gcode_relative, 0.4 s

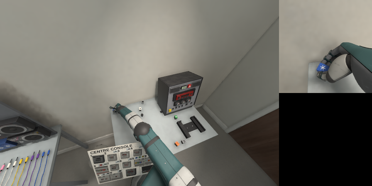R 213 785 35, -43 43 -79, 84 52 -17, 21, tips 15 29 124, 21 65 126, 4 66 125. Base. Head 42 48. Camera -2 226 899, 50 45 -74, 67 -74 0

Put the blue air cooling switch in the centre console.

G91 G1 X0.1 Y0.4 Z16.8 A0.0 B0.0 C0.0 S4.0
M100 (thumb) 1.2 11.2 -3.9
M100 (index) -0.3 -8.6 -2.6
M100 (middle) 0.9 -6.8 -2.5
